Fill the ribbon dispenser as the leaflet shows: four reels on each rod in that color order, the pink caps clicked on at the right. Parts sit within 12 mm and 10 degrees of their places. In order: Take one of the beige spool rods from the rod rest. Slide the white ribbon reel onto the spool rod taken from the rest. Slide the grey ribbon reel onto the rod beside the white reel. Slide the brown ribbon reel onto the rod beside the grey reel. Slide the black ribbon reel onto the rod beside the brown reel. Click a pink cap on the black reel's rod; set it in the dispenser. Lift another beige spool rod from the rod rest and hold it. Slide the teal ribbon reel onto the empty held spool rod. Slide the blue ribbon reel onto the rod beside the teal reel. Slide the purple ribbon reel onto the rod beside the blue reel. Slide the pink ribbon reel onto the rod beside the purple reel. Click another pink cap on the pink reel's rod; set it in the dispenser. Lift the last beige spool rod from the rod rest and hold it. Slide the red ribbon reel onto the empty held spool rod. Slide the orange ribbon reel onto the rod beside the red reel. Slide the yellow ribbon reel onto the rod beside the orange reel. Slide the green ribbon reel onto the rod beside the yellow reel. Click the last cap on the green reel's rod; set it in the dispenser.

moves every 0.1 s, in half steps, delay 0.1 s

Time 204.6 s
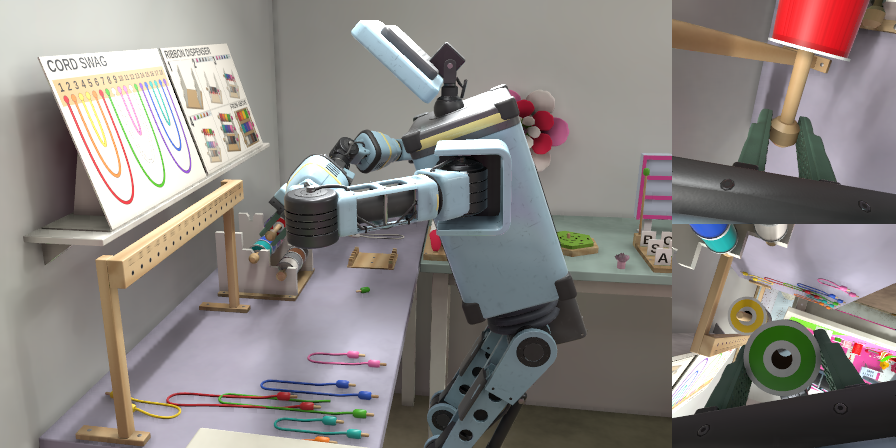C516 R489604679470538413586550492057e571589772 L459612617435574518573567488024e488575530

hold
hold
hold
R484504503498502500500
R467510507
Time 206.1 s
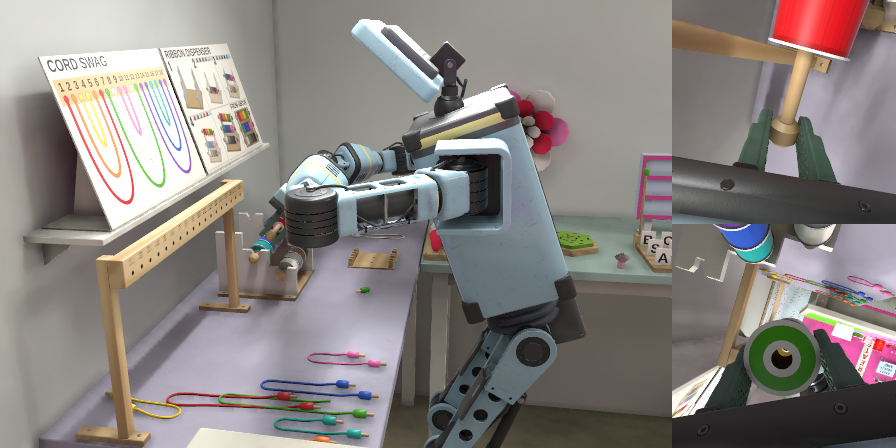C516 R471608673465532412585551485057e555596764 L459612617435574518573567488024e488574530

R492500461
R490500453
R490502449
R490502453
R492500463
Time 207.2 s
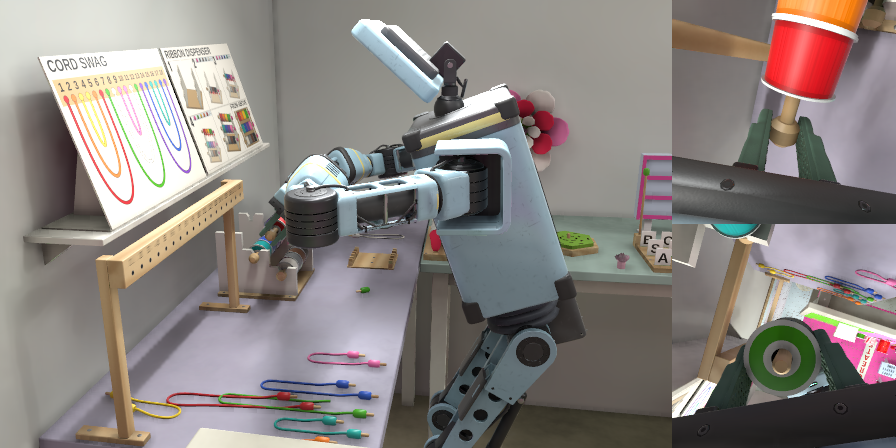C516 R468609657465532412585551485057e544597758 L459612617435574518573567489024e488574530

R500500500500500500500
hold
R501500506
R506500531
R513498563500500500472
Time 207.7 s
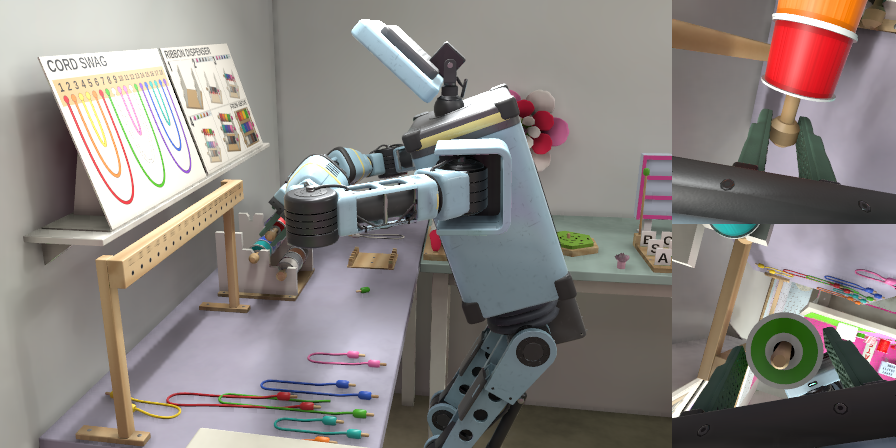C516 R468609657466532412585550485074e544597758 L459612617435574518573567488024e488574530

R517502584507498503500
R519510594515496505500
R517524586536490509500
R513538575556484513500 L500500502
R511544573567482517500 L504500518502500500500
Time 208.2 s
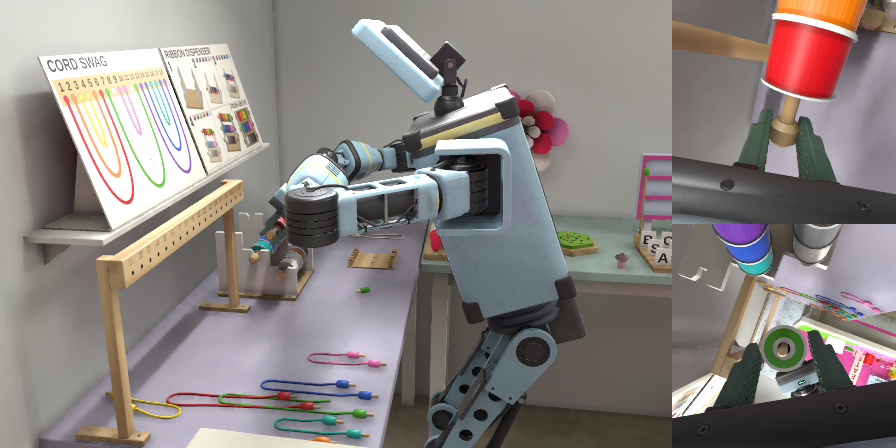C516 R472611679467543416583555495046e556593766 L459612617435574518573567488024e488574530

R512546577569482517500 L508500539
R510544582569482517500 L511498555504500499500
R508542582569482519500 L512498561
R508540580571482518500 L512500561504500499500e478496562
R506538580571482516500 L514500558504502499500
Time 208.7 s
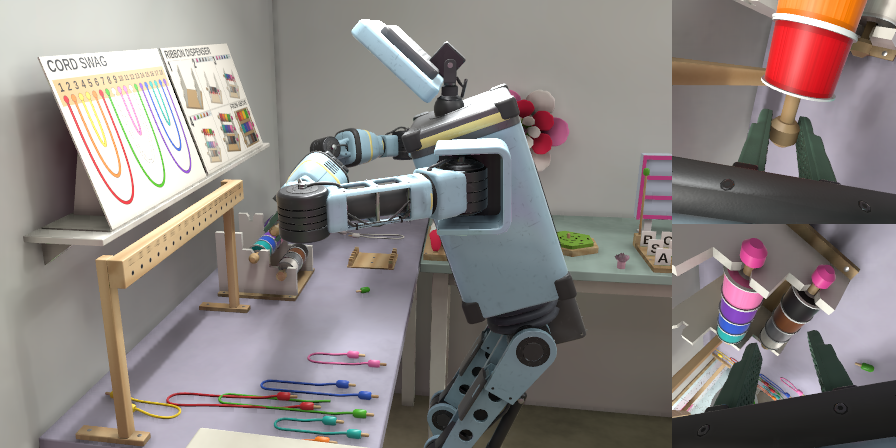C516 R475623700468581451570555545046e558584769 L461612627436574519574567489024e484575540

R496534582569482517500e500484502 L512498549
R482530581567482517500 L508498537
R454526575560484516500 L504500522502500500500
R425522564550488514500
R400518551536492509500
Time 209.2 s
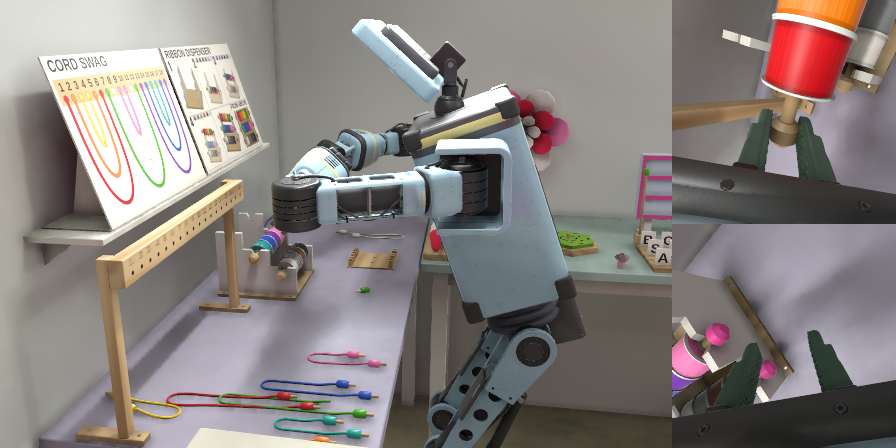C516 R471633722457590501553524582046e556582768 L463612639436574520574567490024e480575552

R390520541524494505500e429506461
R390528541517494505500 L500500500502500500500
R395536546516496507500
R403548544515496505500
R412552540513496504500 L500498500
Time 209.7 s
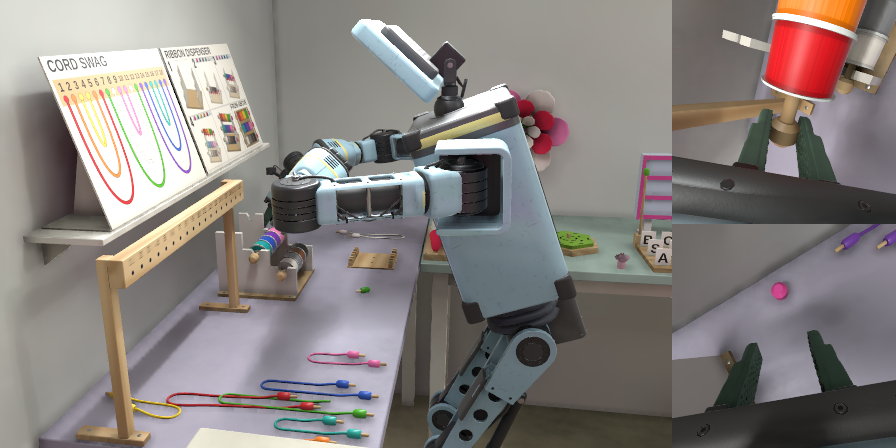C516 R440640737451584522546504589046e536586755 L463612639436574521574567490024e480575552

R435554530509498504500
R461550518
R483532507
R494510501
hold
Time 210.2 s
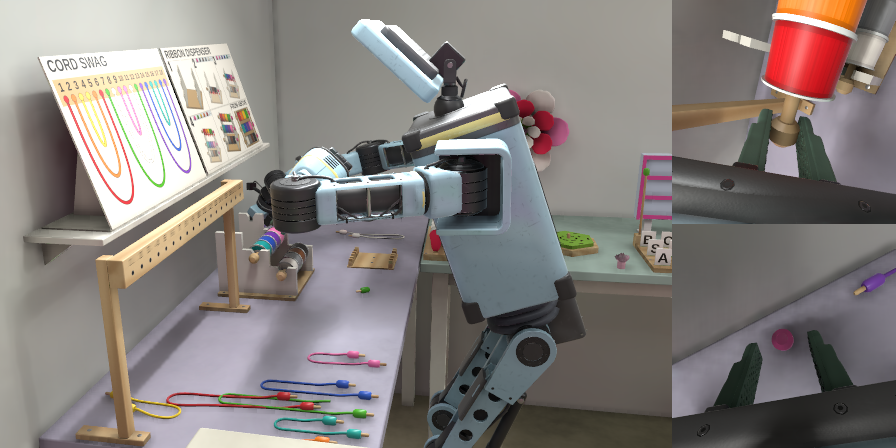C516 R428651743449582526545500589046e529591748 L463612639436574521574567490024e480575552

R500502498
hold
hold
hold
R500502498
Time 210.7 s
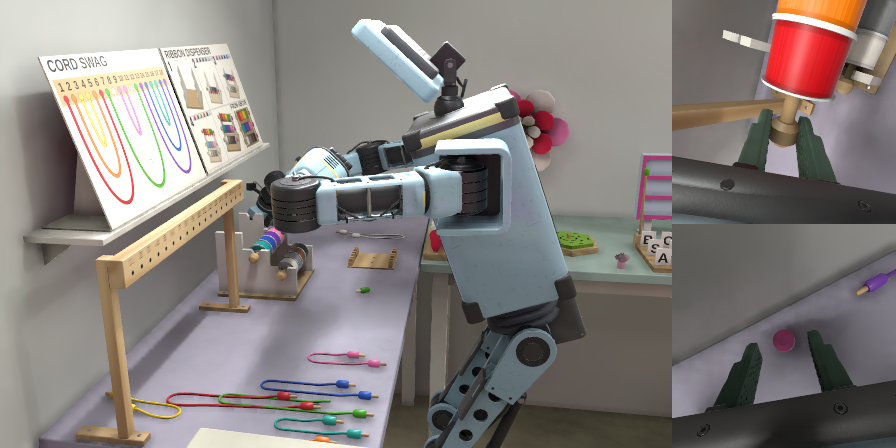C516 R428651743449582525545500589046e529591748 L463612639436574521574567490024e480575552

hold
hold
hold
R494522499
R485544499
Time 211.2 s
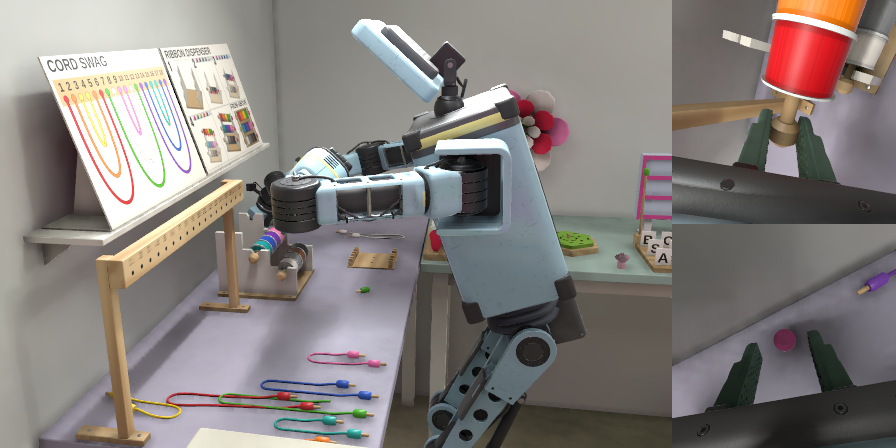C516 R427652743449582525545500589046e529591748 L463612639436574521574567490024e480575552

R484550499 L500500500
R485538505
R491526504
R494512501500500500460
R498504502500500500460
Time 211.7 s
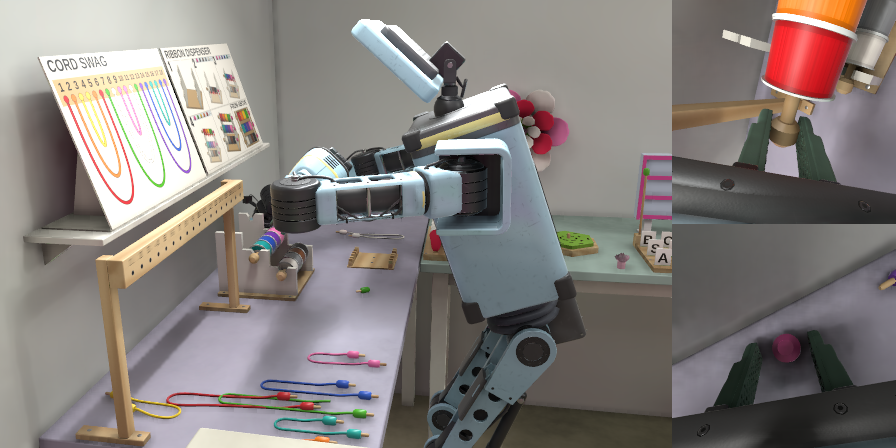C516 R424662743449582525545500589046e525597741 L463612639436574521574567490024e480575552

R500502500500500500460
R500500500500500500468
hold
R500500500
R502496500
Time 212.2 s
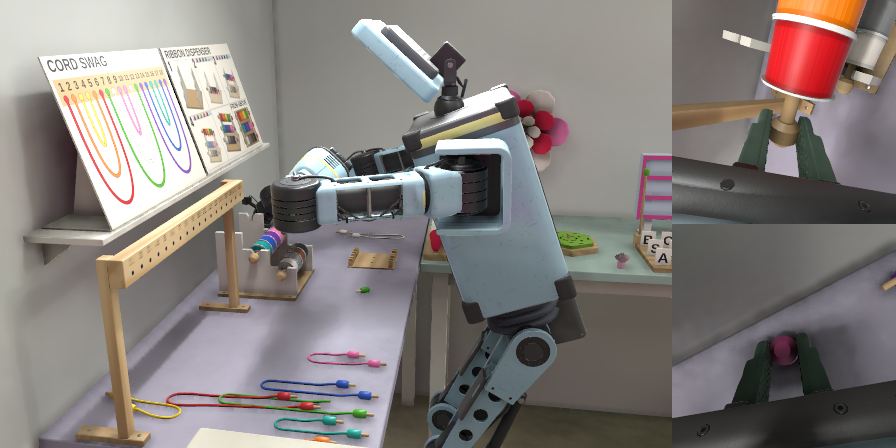C516 R423663743449582525545500589024e525597741 L463612639436574521574567490024e480575552

R511472494e509480523
R524444489e520466539
R544432485491504498500
R563436479478512494500
R586462472462522485500
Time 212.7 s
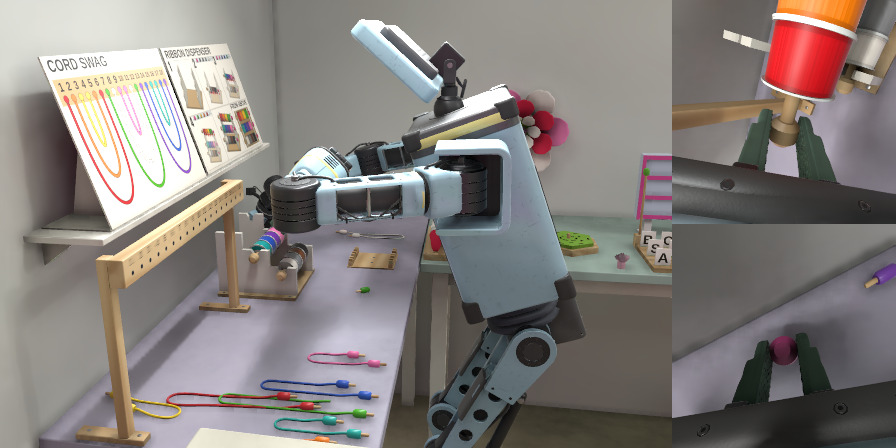C516 R429653741449583524546502589024e530591748 L463612639436574521574567490024e480574552

R601476465447530482500
R600468459441534479500
R589448457438534478500
R578428452438534478500e550476535
R571416447437534480500
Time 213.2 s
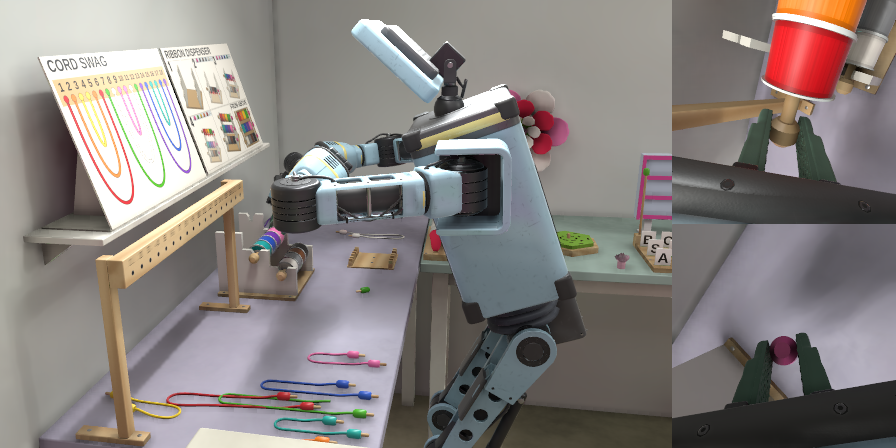C516 R453642732466594494569530566024e545588762 L463612639436574521574567490024e480575552

R563406447439534480500
R559402449439532480500
R557396450441532479500
R555396450441532479500
R551396451441532481500
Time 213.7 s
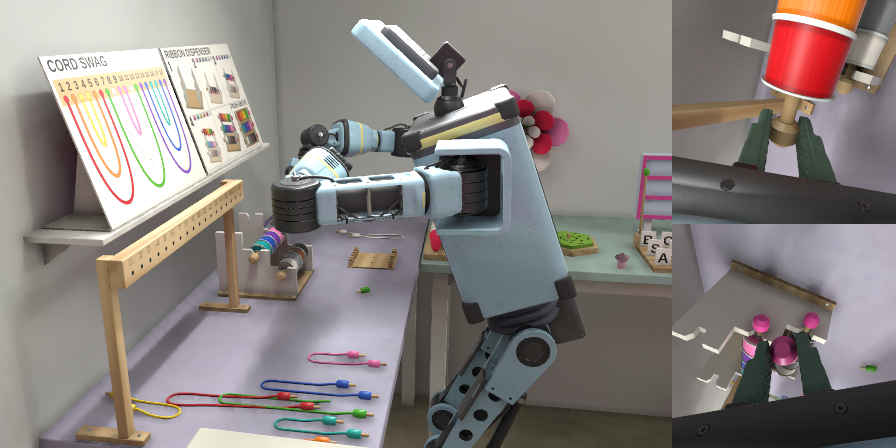C516 R471617718474584452590539519024e558582769 L463612639436574521574567490024e480575552

R547404452445530482500
R533428451459522488500
R514456450474514491500
R502480459487506495500
R496494470
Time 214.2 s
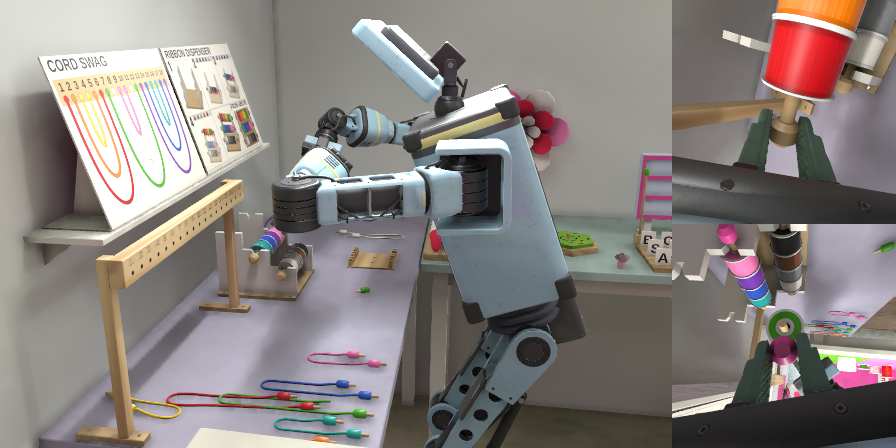C516 R481595704469562427595526482024e567580772 L463612639436574521574567490024e480575552

R496500480
R498500488e494494499
hold
hold
hold
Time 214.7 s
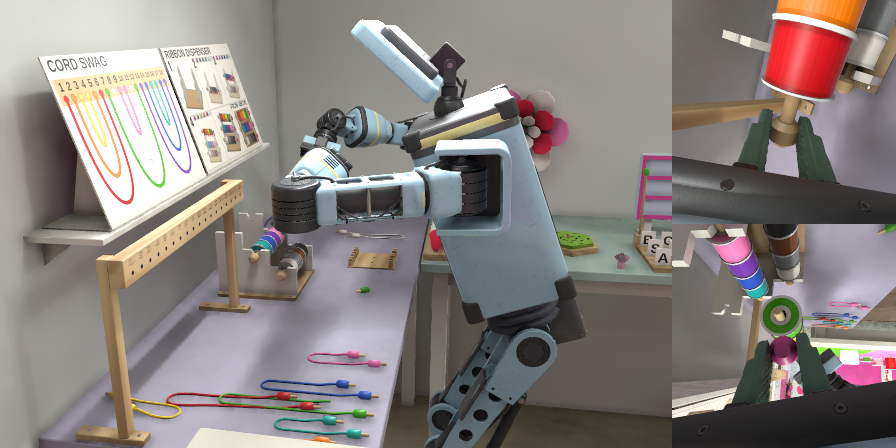C516 R480595700470561427595526482024e566579772 L463612639436574521574567490024e480575552

hold
hold
R496512501
R492524502498498500500
R488534502
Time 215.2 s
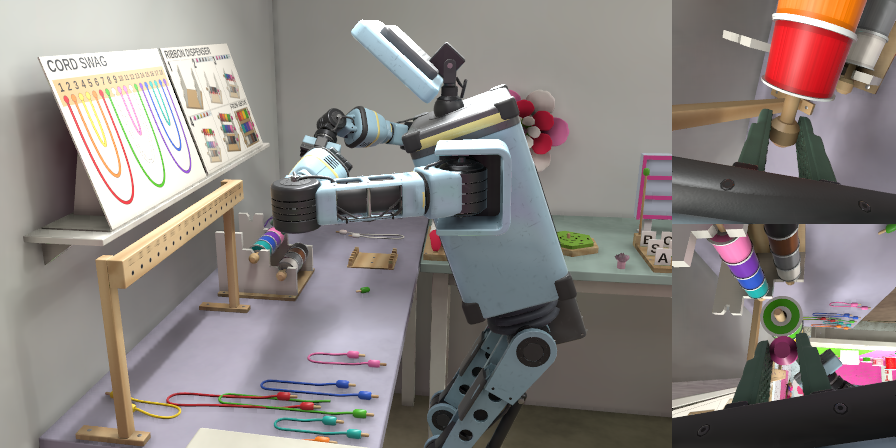C516 R480596700469561427595526482024e566580772 L463612639436574521574567490024e480575552

R486538501498498500500
R487538498498496500500
R487532496
R491524494
R492516491498500500500
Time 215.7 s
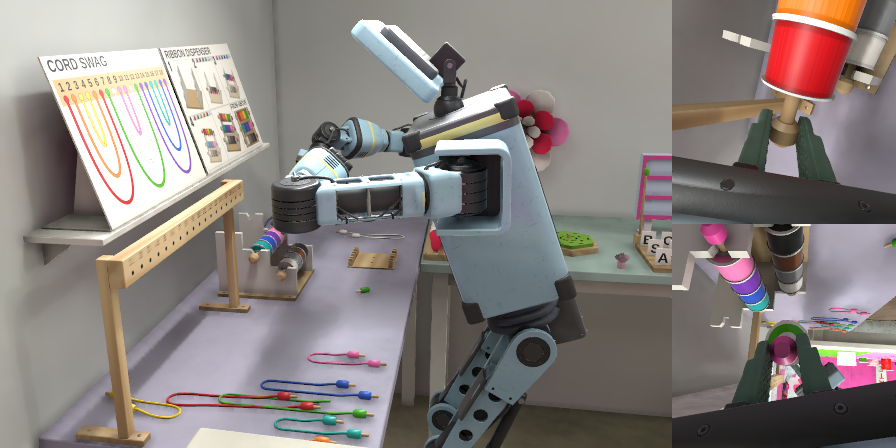C516 R477606700471560425595526484024e563584771 L463612639436574521574567490024e480575552

R495508487
R497502484
R499500484
R497500486
R497500486
